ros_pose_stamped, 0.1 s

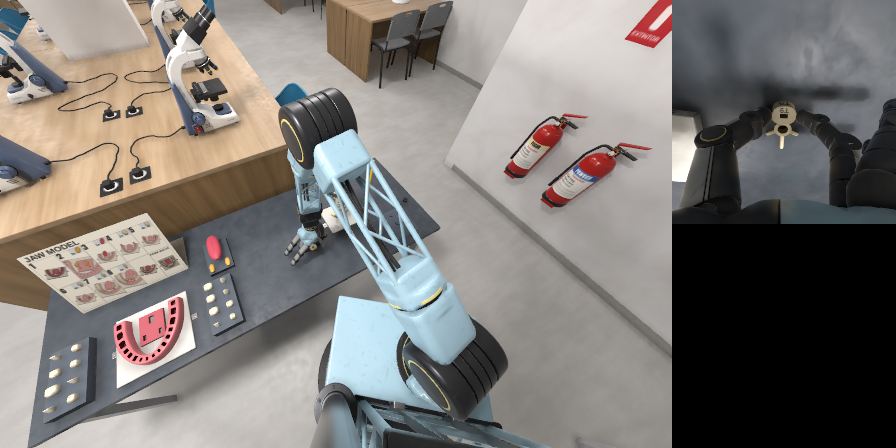R 485 405 27, -3 3 -100, -70 71 4, 32, tips 0 -29 176, 30 124 157, 0 26 178, -30 125 157. Camera 9 215 998, 54 9 -84, 16 -99 0
pose: {position: {x: 0.4852, y: 0.4054, z: 0.0274}, orientation: {x: 0.382, y: -0.924, z: -0.017, w: 0.008}}
gripper: {position: 0.0318}
thumb: {thumb_x: 0.0000, thumb_y: -0.0288, thumb_z: 0.1757}
index: {index_x: 0.0303, index_y: 0.1245, index_z: 0.1569}
middle: {middle_x: 0.0000, middle_y: 0.0262, middle_z: 0.1780}
ring: {ring_x: -0.0303, ring_y: 0.1246, ring_z: 0.1569}

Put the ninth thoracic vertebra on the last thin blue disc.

pose: {position: {x: 0.4854, y: 0.4052, z: 0.0326}, orientation: {x: 0.382, y: -0.924, z: -0.017, w: 0.008}}
gripper: {position: 0.0139}
thumb: {thumb_x: 0.0000, thumb_y: -0.0171, thumb_z: 0.1721}
index: {index_x: 0.0303, index_y: 0.1173, index_z: 0.1631}
middle: {middle_x: 0.0000, middle_y: 0.0074, middle_z: 0.1715}
ring: {ring_x: -0.0303, ring_y: 0.1173, ring_z: 0.1632}
